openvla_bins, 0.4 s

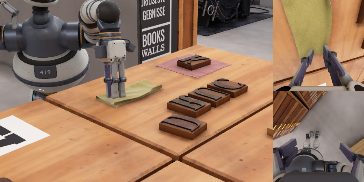R -493 -222 1606, 2 93 37, -100 2 0, 120. L -66 1 1334, 7 99 8, 63 2 -78, 31. Camera 529, -2 -93 -37

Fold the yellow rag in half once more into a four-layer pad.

128 128 128 128 128 128 255 144 130 108 104 131 122 65
